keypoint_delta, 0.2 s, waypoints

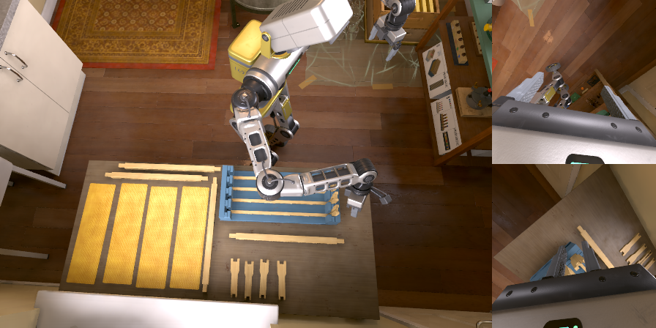R 342 1078 196, 10 91 -40, -50 -30 -81, 30. L 510 1043 864, 0 100 0, 45 0 -89, 110. Base. Camera 1293, -4 94 33, 100 5 0

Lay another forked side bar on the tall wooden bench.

R494503504503497492489499500 L499500499500500499501500500 B500500500
